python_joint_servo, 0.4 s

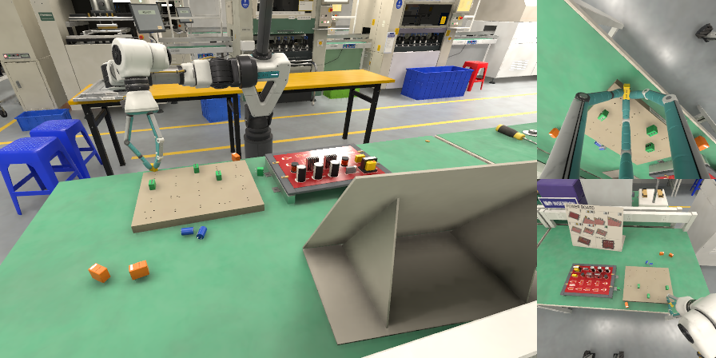R joints 134 85 -94 117 92 -93 -68, 604 -485 21, 26 0 -97, -16 99 -5, 8, tips 0 -11 201, 6 8 199, -10 5 199. Torso joints 111. Base. Camera 1366 -377 398, -81 26 -53, 30 95 0
arm.servo_j([2.332, 1.480, -1.646, 2.035, 1.600, -1.623, -1.190])
arm.gripper.move(0.008)
arm.move_thumb(0.000, -0.011, 0.201)
arm.move_index(0.006, 0.008, 0.199)
arm.move_middle(-0.010, 0.005, 0.199)
torso.move(0.111)
base.move(0.000, 0.000, 0.000)

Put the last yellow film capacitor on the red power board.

arm.servo_j([2.324, 1.542, -1.644, 2.101, 1.570, -1.582, -1.178])
arm.gripper.move(0.000)
arm.move_thumb(0.000, 0.007, 0.195)
arm.move_index(-0.006, -0.008, 0.191)
arm.move_middle(0.008, -0.005, 0.191)
